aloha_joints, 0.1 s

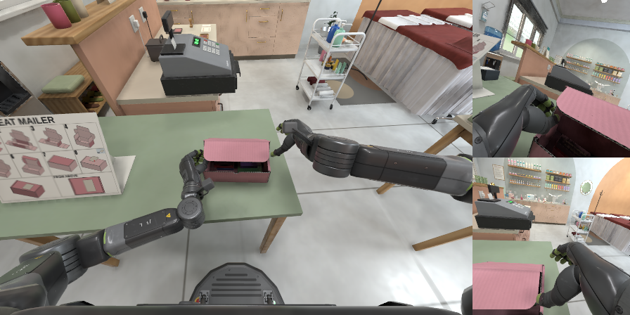R joints 76 56 -87 132 21 -68 116, 473 -131 209, 36 44 -82, 92 -33 23, 80, tips 15 -1 124, 21 94 126, 4 95 125, -12 95 122, -28 95 107. L joints 28 36 -70 112 -51 -75 147, 492 115 112, 84 -40 -37, -53 -74 -42, 0, tips 19 -40 124, 20 -59 126, 4 -50 125, -13 -48 122, -27 -50 109. Torso joints 319. Base. Head 0 49. Camera 79 -1 606, 63 0 -77, 0 -100 0
[0.485, 0.622, -1.214, 1.962, -0.887, -1.310, 2.572, 0.00, 0.019, -0.040, 0.124, 0.020, -0.059, 0.126, 0.004, -0.050, 0.125, -0.013, -0.048, 0.122, -0.027, -0.050, 0.109, 1.332, 0.972, -1.515, 2.297, 0.362, -1.195, 2.019, 0.84, 0.015, -0.001, 0.124, 0.021, 0.094, 0.126, 0.004, 0.095, 0.125, -0.012, 0.095, 0.122, -0.028, 0.095, 0.107, 0.319, 0.000, 0.000, 0.000, 0.001, 0.860]

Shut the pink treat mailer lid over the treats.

[0.486, 0.626, -1.215, 1.962, -0.883, -1.303, 2.572, 0.00, 0.017, -0.053, 0.119, 0.020, -0.046, 0.122, 0.004, -0.048, 0.123, -0.013, -0.048, 0.122, -0.027, -0.050, 0.109, 1.445, 0.866, -1.505, 2.210, 0.626, -1.260, 1.852, 0.84, 0.015, -0.001, 0.124, 0.021, 0.095, 0.126, 0.004, 0.095, 0.125, -0.012, 0.095, 0.122, -0.028, 0.095, 0.107, 0.319, 0.000, 0.000, 0.000, 0.001, 0.860]
